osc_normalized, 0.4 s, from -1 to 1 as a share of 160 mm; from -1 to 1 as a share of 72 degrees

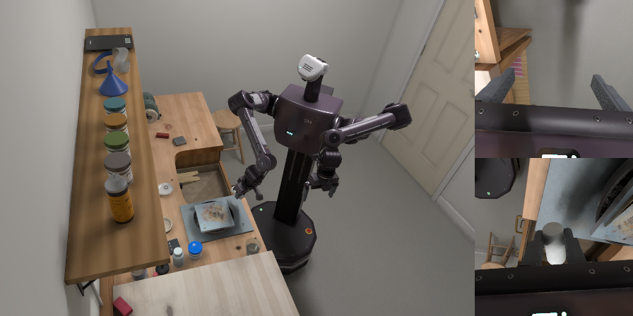R 485 -124 90, -13 -32 -94, 92 -39 0, 28. L 460 215 256, 0 0 -100, -67 74 0, 110. Camera 1480 306 1277, -68 -32 -66, -47 88 7

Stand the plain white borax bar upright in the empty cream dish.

[-0.002, -0.011, -0.004, 0.000, 0.000, 0.000, 0.60, 0.000, 0.000, 0.000, 0.000, 0.000, 0.000, -1.00]
